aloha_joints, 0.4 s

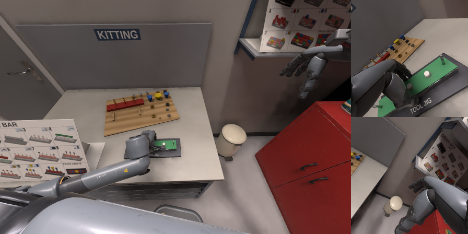R joints 53 105 -31 130 88 -70 50, 521 -295 1266, 0 0 -100, 100 0 0, 96, tips 17 -13 122, 29 106 123, 6 107 125, -18 107 121. L joints -3 53 -47 131 -5 -75 78, 418 187 893, 1 -2 -100, -97 -22 0, 47, tips 17 -14 124, 26 -78 125, 6 -78 124, -13 -41 62. Torso joints 749. Base. Head 10 50. Camera 126 13 1499, 63 11 -77, 17 -98 0
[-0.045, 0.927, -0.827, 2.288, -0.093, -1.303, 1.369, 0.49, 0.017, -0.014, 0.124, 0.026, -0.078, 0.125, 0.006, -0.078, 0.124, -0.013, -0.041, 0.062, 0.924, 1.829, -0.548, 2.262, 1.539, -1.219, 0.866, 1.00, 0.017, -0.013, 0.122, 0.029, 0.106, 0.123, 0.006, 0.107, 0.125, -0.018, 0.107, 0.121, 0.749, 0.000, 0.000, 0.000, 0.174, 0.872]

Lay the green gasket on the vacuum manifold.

[-0.047, 0.925, -0.830, 2.280, -0.099, -1.295, 1.372, 0.53, 0.017, -0.013, 0.124, 0.026, -0.080, 0.125, 0.006, -0.081, 0.124, -0.013, -0.041, 0.062, 0.924, 1.829, -0.548, 2.262, 1.539, -1.219, 0.866, 1.00, 0.017, -0.013, 0.122, 0.029, 0.106, 0.124, 0.006, 0.107, 0.125, -0.018, 0.107, 0.121, 0.749, 0.000, 0.000, 0.000, 0.174, 0.872]
